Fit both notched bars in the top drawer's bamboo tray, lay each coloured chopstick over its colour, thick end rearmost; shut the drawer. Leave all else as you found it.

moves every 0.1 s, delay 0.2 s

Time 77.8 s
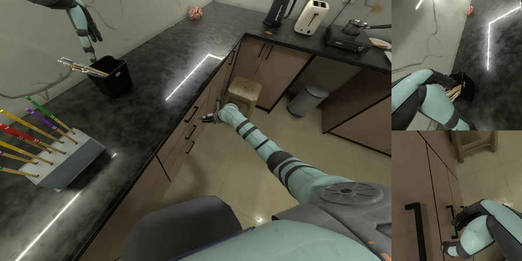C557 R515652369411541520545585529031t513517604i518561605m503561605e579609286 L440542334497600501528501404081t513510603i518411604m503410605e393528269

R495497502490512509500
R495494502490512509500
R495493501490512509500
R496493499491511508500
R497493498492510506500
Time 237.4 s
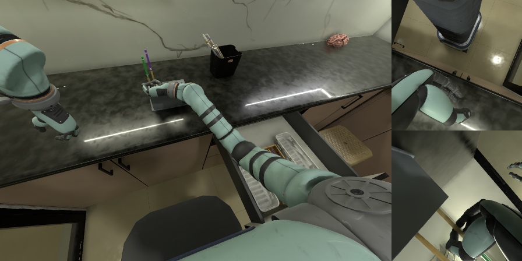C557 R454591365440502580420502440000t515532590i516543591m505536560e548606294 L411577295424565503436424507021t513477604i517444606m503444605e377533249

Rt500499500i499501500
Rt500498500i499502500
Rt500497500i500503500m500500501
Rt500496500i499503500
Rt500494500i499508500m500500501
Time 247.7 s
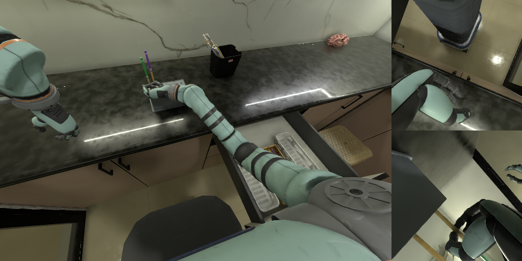C557 R455591362440502580420502440000t515530590i516545592m506537559e551607294 L411577295424565503436424507021t513477604i517444606m503444605e377533249

R503485499m500500499
R502472499i500498499
R502460499
R502455500i500499500m500500501
R501457500e495483516
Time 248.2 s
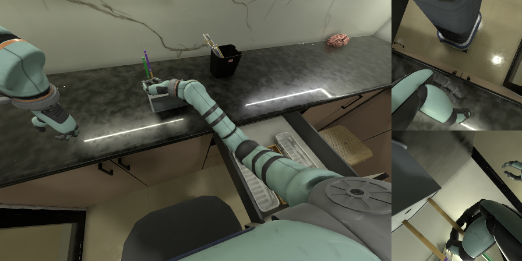C557 R456582362440502580420502440000t515532590i516542591m506537556e551603298 L411577295424565503436424507021t513477604i517444606m503444605e377533249

R501466499e494487511
R501477499
R501488499
hold
hold
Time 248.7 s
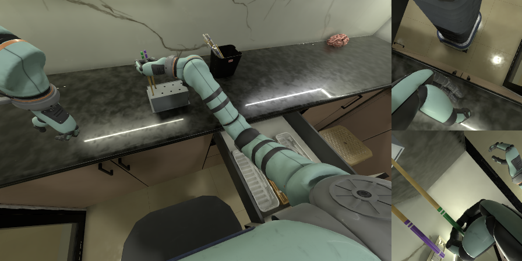C557 R456566362440502580420502440000t515532590i516542591m506537557e550598303 L411577295424565503436424507021t513477604i517444606m503444605e377533249

hold
R507498490i500500499m500500501
R513497481t500496501i499506500m500500502
R516497479t500492501i499511500m500501503
R515498481t500491501i499512500
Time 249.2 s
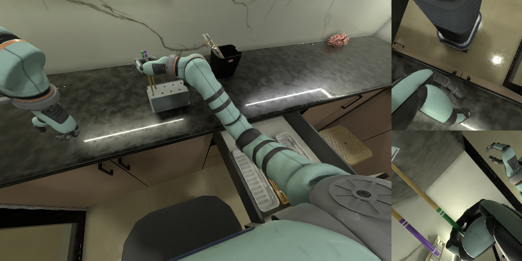C557 R459565358440502580420502440000t515532590i516544591m506537558e552599302 L411577295424565503436424507021t513477604i517444606m503444605e377533249

R509499488m499500502
Ri499504500m500499503
Rm500499502
hold
hold
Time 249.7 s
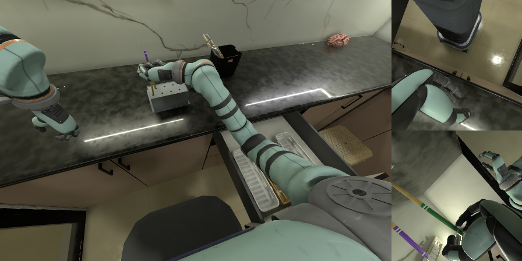C557 R462565354440502580420502440010t515523591i515556591m505537562e556602300 L411577295424565503436424507021t513477604i517444606m503444605e377533249

R501525498500499501500e501514486
R500550499500499502500t500502499i500498499m500500499
R499551501501500502500t500501500i500498500m500500501
R497541502501501502500t500502499m500500499
R498530501m500500498
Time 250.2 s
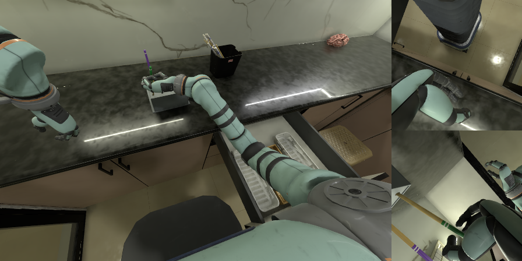C557 R462581354439500579421500439009t515524590i515555591m505537562e558609293 L411577295424565503436424507021t513477604i517444606m503444605e377533249

R500519500t499500500m500500501
R500508499m500500501
hold
R501498499
R501498499t501500500
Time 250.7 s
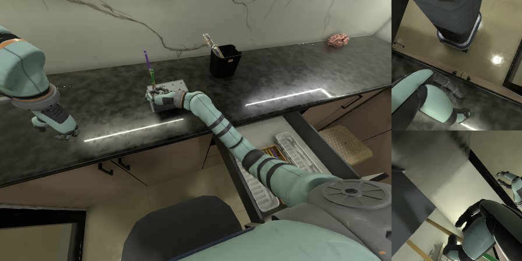C557 R461591354440500580420499440008t514524590i515554591m506537562e558611289 L411577295424565503436424507021t513477604i517444606m503444605e377533249

R501496498e497500499
R503486496e498499501
R504476493e501497505
R505471492e501495507
R506472493e501495507
R504483495
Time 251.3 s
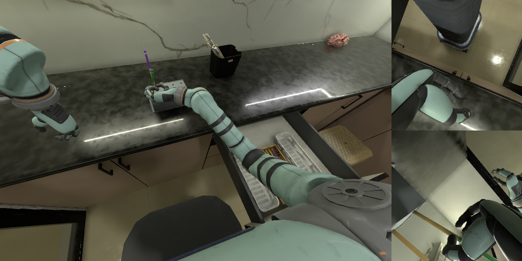C557 R462583352440500580420500440008t515524590i515554591m506537562e558610290 L411577295424565503436424507021t513477604i517444606m503444605e377533249

hold
hold
hold
R499515503
R497531507
R498528506
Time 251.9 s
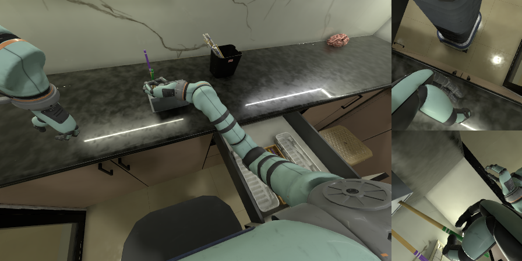C557 R463579351440500580420500440008t515524590i515554591m506537562e558610291 L411577295424565503436424507021t513477604i517444606m503444605e377533249

R499517504e497503496
R499508501
hold
hold
hold
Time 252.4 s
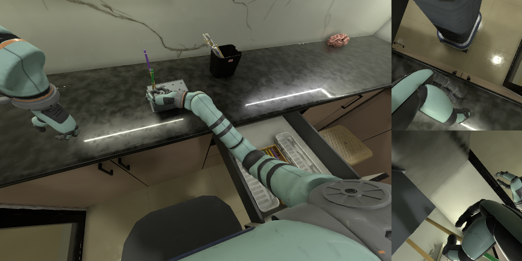C557 R462591354440500580420499440008t515524590i515554591m506537562e558612288 L411577295424565503436424507021t513477604i517444606m503444605e377533249

R503486497
R505474494
R506470493
R505471493
R502482495
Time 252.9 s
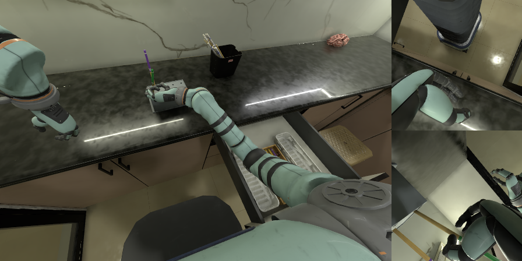C557 R463584353440500580420500440008t515524590i515554591m506537562e559611290 L411577295424565503436424507021t513477604i517444606m503444605e377533249

hold
hold
R501498499
R501501499
R498515503e497503496
R495528507e495505493
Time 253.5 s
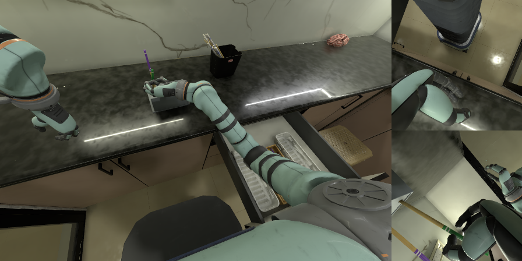C557 R464579351440500580420499440008t515524590i515554591m506537562e559609292 L411577295424565503436424507021t513477604i517444606m503444605e377533249

R495526506e496504495
R497518503e498502497
R500508501e499501499
R501501499e499500500
Re499499501
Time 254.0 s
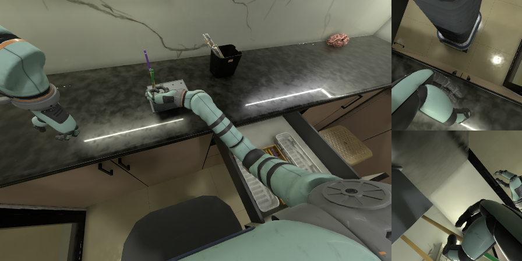C557 R461590354440500580420499440008t515524590i515554591m506537562e558611289 L411577295424565503436424507021t513477604i517444606m503444605e377533249

hold
R501499499501500500500i500501500
R502500498506499504500
R504501497511499508500
R504503497513500510500
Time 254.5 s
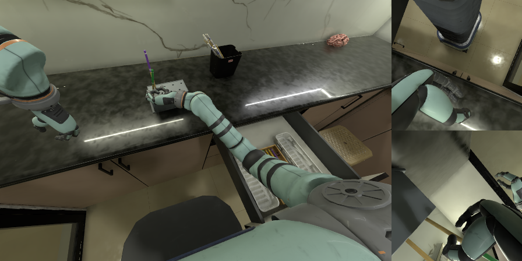C557 R461591354439495579421500439009t515524590i515555591m506537562e559612288 L411577295424565503436424507021t513477604i517444606m503444605e377533249

R504503497514500511500
R503500497515500511500e470514473
R503499498514501510500e446512463
R502501498508501506500e454505471
hold
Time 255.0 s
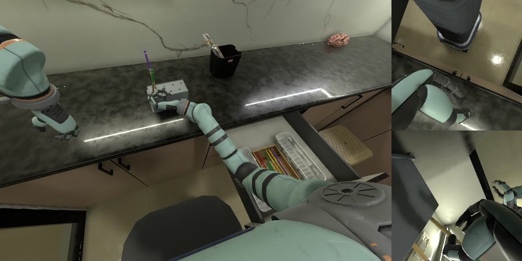C557 R463591353442466574421500439009t515524590i515555591m506537562e552617279 L411577295424565503436424507021t513477604i517444606m503444605e377533249

hold
hold
hold
R501499499
R498498502i500499500
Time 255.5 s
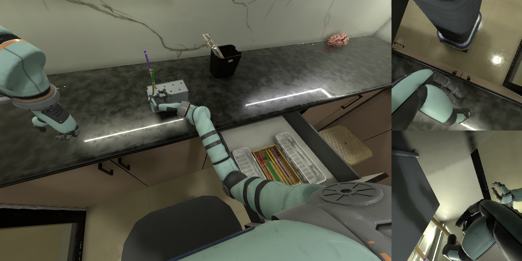C557 R463592353444461573421500439009t515524590i515555591m506537562e540619271 L411577295424565503436424507021t513477604i517444606m503444605e377533249

R494495507e489495507
R493494508e487494508
R496494506e492495507
R498495504
R499497502
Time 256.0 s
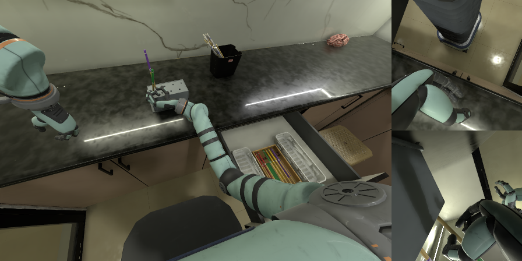C557 R461591356444461573421500439008t515524590i515554591m506537562e537617273 L411577295424565503436424507021t513477604i517444606m503444605e377533249

hold
R501498500
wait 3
Rt500504500i501495500
hold
hold
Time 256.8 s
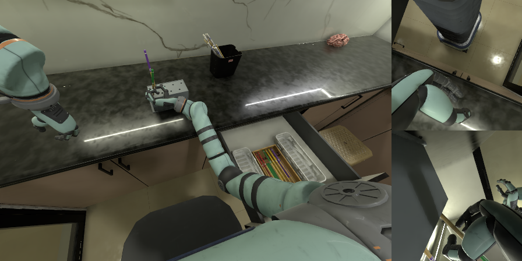C557 R460590357444462573421500439008t515525590i515554591m506537562e536616274 L411577295424565503436424507021t513477604i517444606m503444605e377533249

Rt500502500i500495500
hold
Rt499502500i500495500
Rt500503500i501495500
Rt500500499i500499499
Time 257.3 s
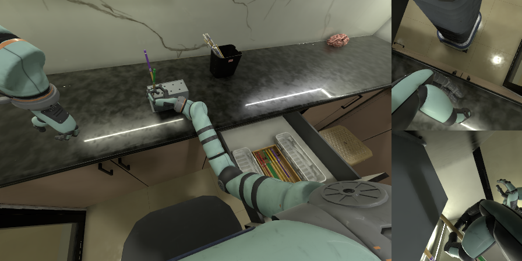C557 R460590357444462573421500439000t515529590i515547592m506537562e536616274 L411577295424565503436424507021t513477604i517444606m503444605e377533249

Rt500502498i500498498m500500498
Rm500500497
Rt500504499i500497499
Rm500500497
Ri501497499
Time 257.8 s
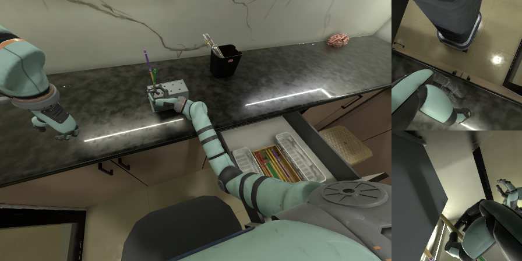C557 R460590357444462573421500439000t515529590i516545591m506537560e536616274 L411577295424565503436424507021t513477604i517444606m503444605e377533249

Rm500500497
hold
R501496498t500502499
R502493497
R504486495e511501505
R505477492m500500501e522501511
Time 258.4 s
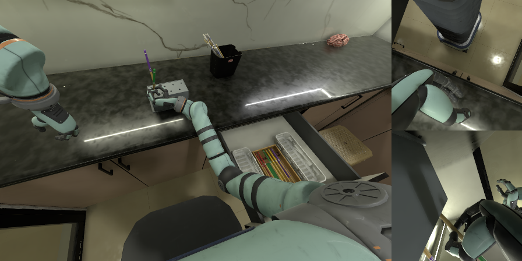C557 R460589357444462573421500439000t515530590i516545592m506537556e536616274 L411577295424565503436424507021t513477604i517444606m503444605e377533249

R508470490e524499513
R510466489t501501500i500498499e522498513
R510465488e525495517
R509467488m500500501e527492519
R507472490e519492515
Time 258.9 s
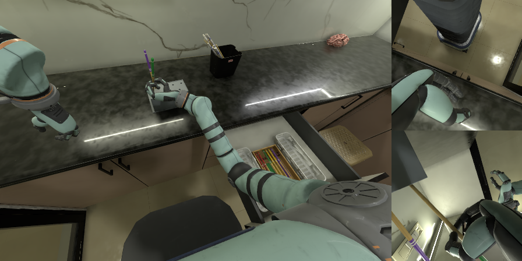C557 R463577353444462574420500439000t515530590i516545592m506537557e546616279 L411577295424565503436424507021t513477604i517444606m503444605e377533249

R506480492t500502499e509495509
R504488495e503498505
Re500499502
R501497499
hold
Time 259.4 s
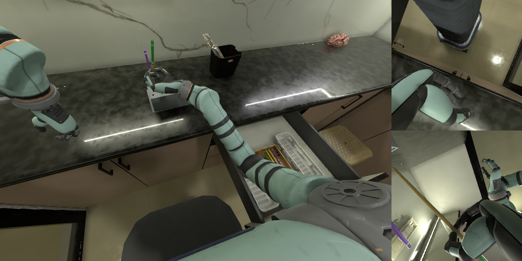C557 R466565349444462573421500439000t515529591i516545592m506537558e555613286 L411577295424565503436424507021t513477604i517444606m503444605e377533249

hold
R523485504495499497500
R545473509490498493500
R554475509488497490500
R556484506486497489500
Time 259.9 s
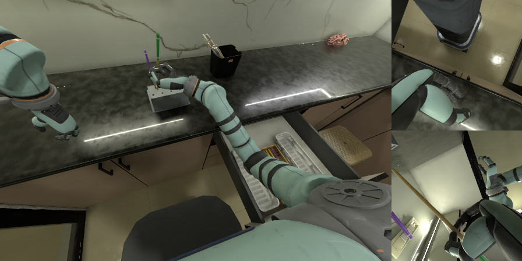C557 R473561350442468575421500438000t515529590i516545592m506537558e560612288 L411577295424565503435424507021t513477604i517444606m503444605e377533249

R555492500485498488500e555470508
R553498495485498487500e553471499
R551506492485498487500
R550513490485498487500
R549520487485499487500
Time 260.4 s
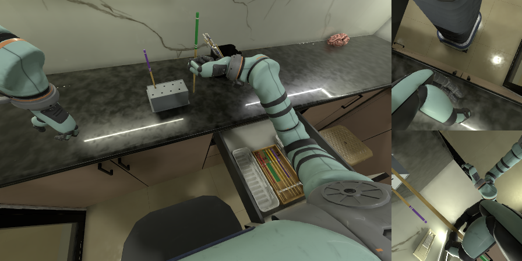C557 R502558351435502576424500435000t515529590i516545592m506537558e591595295 L411577295424565503436424507021t513477604i517444606m503444605e377533249

R548524486485500487500
R547527485486500487500
R545530484486501487500
R542532482485502487500
R540533480486502488500
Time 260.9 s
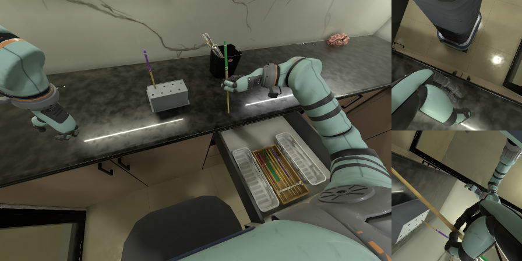C557 R531574342441541570424501435000t515530590i516545592m506537558e617581278 L411577295424565503436424507021t513477604i517444606m503444605e376533249

R540536480486503488500
R540538479486504488500
R539540479487504489500
R537541479487504490500
R536541479487505491500
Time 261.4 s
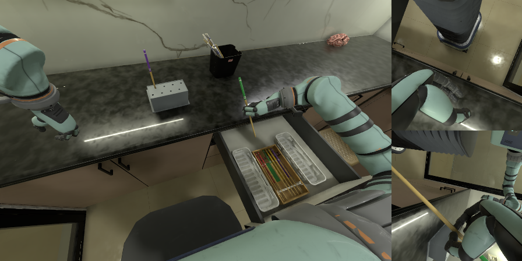C557 R554596331457568559420501440000t515530590i516545592m506537558e627575261 L411577295424565503436424507021t513477604i517444606m503444605e376533249

R536540479487506491500
R535541478487506491500
R534542476488506491500
R534542476488506492500
R534541477487507493500
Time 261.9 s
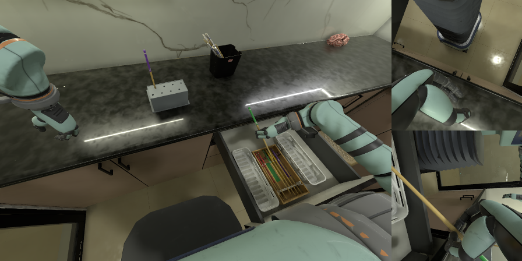C557 R572617320473585546415500448000t515530590i516545592m506537558e629574250 L411577295424565503436424507021t513477604i517444606m503444605e376533249

R534541477487507493500
R534541476487507494500
R533542475487507494500
R532540476488507494500
R530535480489506495500
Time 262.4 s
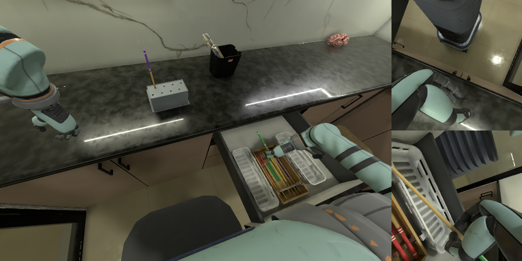C557 R594644305489596524408499460000t515530590i516545592m506537558e629576241 L411577295424565503436424507021t513477604i517444606m503444605e376533250

R526528484490506496500
R519518488493504497500
R512510491496502497500
R506504495498501498500
hold
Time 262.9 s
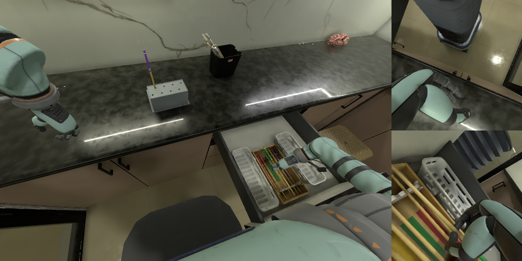C557 R606658297496600509405499469000t515530590i516545592m506537558e628579241 L411577295424565503436424507021t513477604i517444606m503444605e376533250

hold
hold
hold
hold
R498498500
hold
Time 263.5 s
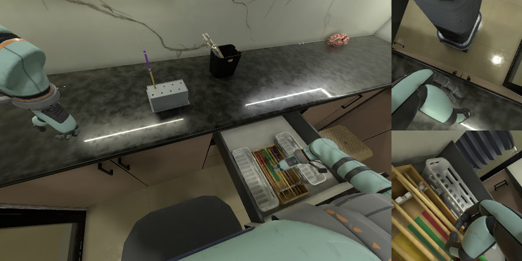C557 R607658297497600508405500469000t515530590i516545592m506537558e628579241 L411577295424565503436424507021t513477604i517444606m503444605e376533250

hold
hold
R499508499497502499500
R499517499495503498500
R500516499
R500511499
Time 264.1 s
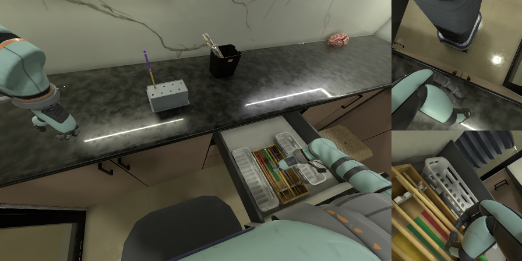C557 R607661297498600505404500471000t515530590i516545592m506537558e626582243 L411577295424565503436424507021t513477604i517444606m503444605e376533250

R500505499
hold
hold
hold
Rt500501500
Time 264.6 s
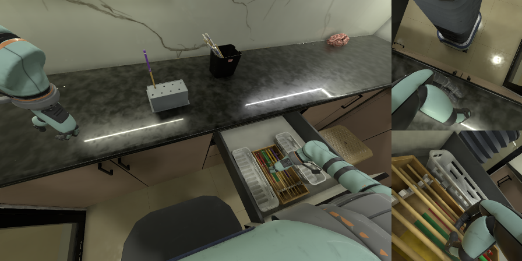C557 R607666297499600504404500472000t515530590i516545592m506537558e625584244 L411577295424565503436424507021t513477604i517444606m503444605e376533250

R499498499t499500500i500499500
R499498498500501500500t500499500i500501500
Rt500498500i500502500
Rt501497500i500503500
Rt500497500i499503500
Rt500497500i499506500m500500502
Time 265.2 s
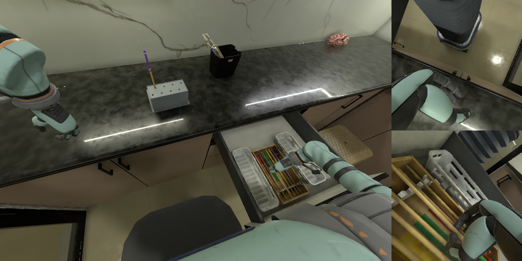C557 R607666296499600504404500473000t515528591i516546592m506537558e625584244 L411577295424565503436424507021t513477604i517444606m503444605e376533250

Rt500499500m500500503
Rm500500503
Rt500501500m500500502
R499492499m500500502
R499479500
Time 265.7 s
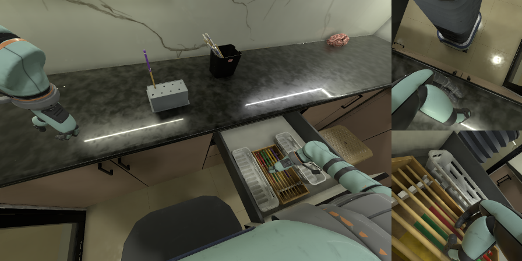C557 R607666296499600504404500473006t515525591i515552592m506537560e625584244 L411577295424565503436424507021t513477604i517444606m503444605e376533250

R491468505502500501500
R475464514505501503500
R463463522508502504500
R458464526510503505500
R455467527511503506500
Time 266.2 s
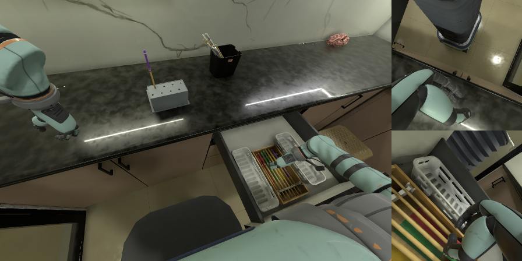C557 R601654300497600507404499473006t515526591i515553592m506537562e628577243 L411577295424565503436424507021t513477604i517444606m503444605e376533250

R453469528512503506500
R452469527513503506500
R453469526513503507500
R453469526514503506500
R453469526515503506500
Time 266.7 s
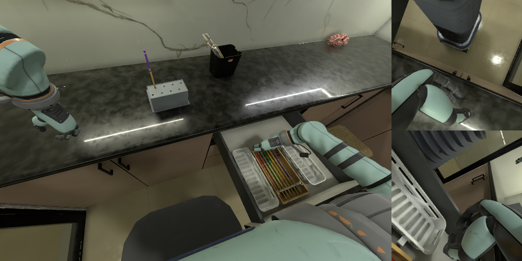C557 R576637315490595528403496478006t515526591i515553592m506537562e628578246 L411577295424565503436424507021t513477604i517444606m503444605e376533250

R452470525515503506500
R451470525516503505500
R450470525517503505500
R449472524517502505500
R450473524518502504500
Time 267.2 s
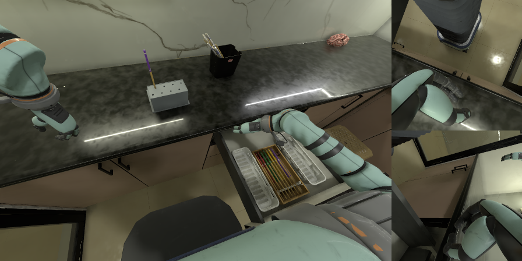C557 R547619333483581556402492482006t515526591i515553592m506537562e621588260 L411577295424565503436424507021t513477604i517444606m503444605e376533250

R450472524518501504500e463531529
R449473523519501503500
R448476523519501503500
R447478522519500503500
R447479520520499502500e447523520
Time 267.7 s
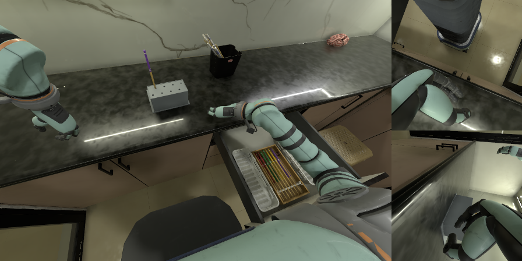C557 R520605347480558579402492482006t515526591i515553592m506537562e601603276 L411577295424565503436424507021t513477604i517444606m503444605e377533249

R445480518520498502500e445519517
R443482517520498502500
R441485515519498502500
R440488512518498502500
R443491510517498501500
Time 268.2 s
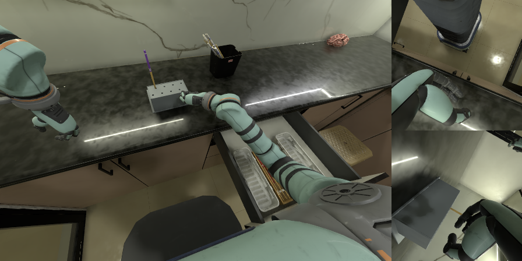C557 R493596358477529593403495478006t515526591i515553592m506537562e578611284 L411577295424565503436424507021t513477604i517444606m503444605e377533249

R450494507514497501500
R460496504510498501500
R472498501506499501500
R483499499503499500500
hold
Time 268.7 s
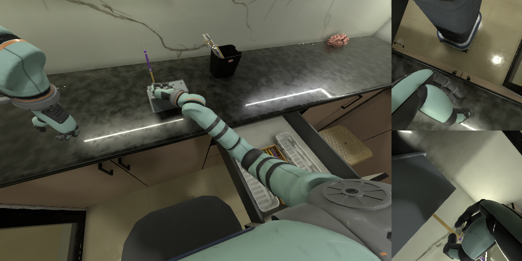C557 R463591365473502596404499473006t515526591i515553592m506537562e553611290 L411577295424565503436424507021t513477604i517444606m503444605e377533249

hold
hold
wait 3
R502499499
hold
hold
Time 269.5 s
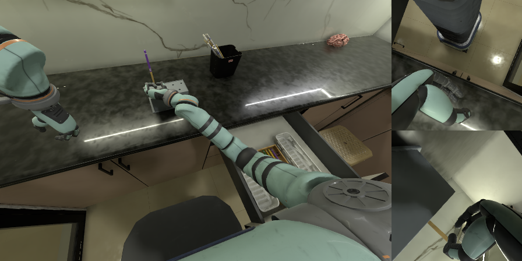C557 R460591365472500596404499472006t515526591i515553592m506537562e552610290 L411577295424565503436424507021t513477604i517444606m503444605e377533249

R501498499
R500498500t499498500i499501500
R497497508e494496505
R495496515
R495497515
R497498511
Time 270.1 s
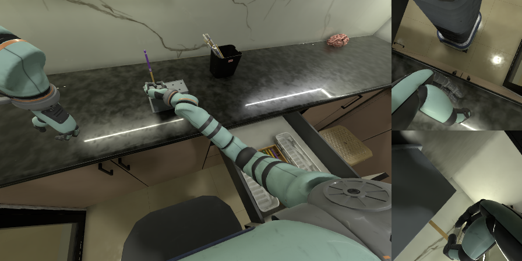C557 R459591367472500596404499472008t514525590i515554592m506537562e550608292 L411577295424565503436424507021t513477604i517444606m503444605e377533249

R499498507
R500497505
R500498503
R500499501
hold
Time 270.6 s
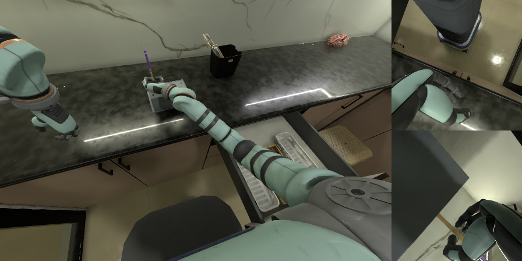C557 R458590373472500596404499472008t514524590i515554592m506537562e549605296 L411577295424565503436424507021t513477604i517444606m503444605e377533249

hold
Rt500503500i500497500
Rt501505500i501494500
hold
Rt500503500i501494499
Ri501494499
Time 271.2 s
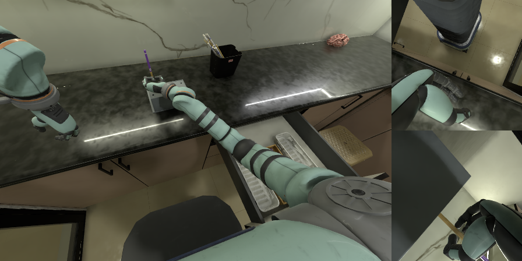C557 R458591373472500596404499472005t514527590i515551592m506537562e549605296 L411577295424565503436424507021t513477604i517444606m503444605e377533249

Rt500502500
Rt500499499i500499499
Rt500501498i500499498m500500498
Rm500500497
Rt500504499i500497499
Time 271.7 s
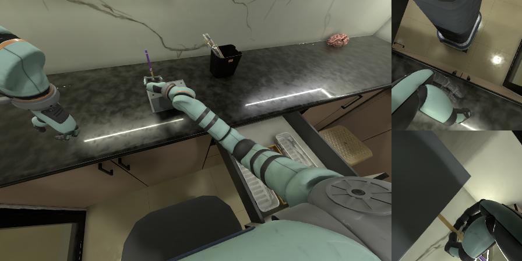C557 R458591373472500596404499472000t515528591i516546592m506537562e549605296 L411577295424565503436424507021t513477604i517444606m503444605e377533249

Rm500500497
Rm500500497
hold
Rt501502499m500500498
R501493498
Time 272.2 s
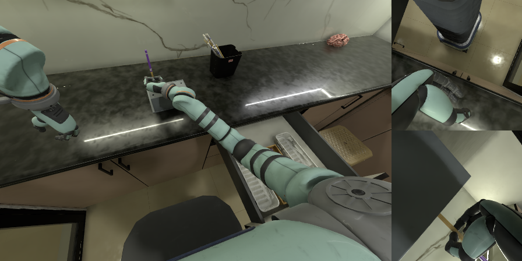C557 R458591373472500596404499472000t515530590i516545592m506537558e549605296 L411577295424565503436424507021t513477604i517444606m503444605e377533249

R501485498
R502471498i500498499
R502460499t500501499m500500501
R502455499
R502456500
